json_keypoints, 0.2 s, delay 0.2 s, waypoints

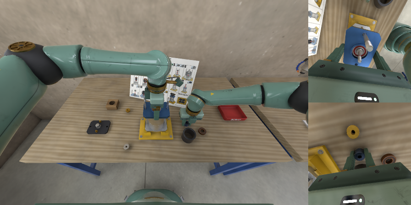R 476 -190 13, 0 0 -100, 0 -100 0, 27. L 451 -9 182, -1 0 -100, -100 -1 1, 84. Base. Head 0 48. Camera 163 0 547, 67 0 -74, 0 -100 0
{"right": {"points": [475.7, -189.9, 132.9, 475.5, -166.2, 13.0, 475.7, -213.3, 12.9]}, "left": {"points": [452.1, -9.3, 302.0, 399.5, -9.6, 182.4, 503.0, -8.6, 181.7]}, "base": [0.0, 0.0, 0.000], "head": [0.001, 0.839]}

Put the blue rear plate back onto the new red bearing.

{"right": {"points": [476.6, -190.1, 133.3, 476.1, -179.6, 13.3, 476.0, -199.8, 13.3]}, "left": {"points": [451.8, -8.8, 298.9, 390.5, -10.0, 179.1, 512.1, -8.5, 178.6]}, "base": [0.0, 0.2, 0.000], "head": [-0.003, 0.838]}
